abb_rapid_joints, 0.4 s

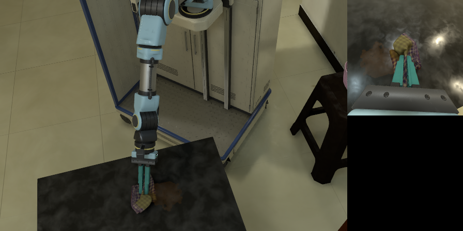R joints 74 61 2 82 130 5 43, 406 -865 769, 27 -59 -76, -91 -41 0, 7. Torso joints 630. Camera 950 -1268 1950, -42 47 -77, 82 56 -10
MoveAbsJ [74.4,60.7,2.3,82.0,129.5,4.7,43.1], vmax, fine, tool0;
g_MoveTo 7.5;
Set_torso [630.3];

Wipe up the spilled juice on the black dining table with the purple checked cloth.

MoveAbsJ [77.1,60.6,3.2,83.0,127.8,4.9,42.5], vmax, fine, tool0;
g_MoveTo 6.4;
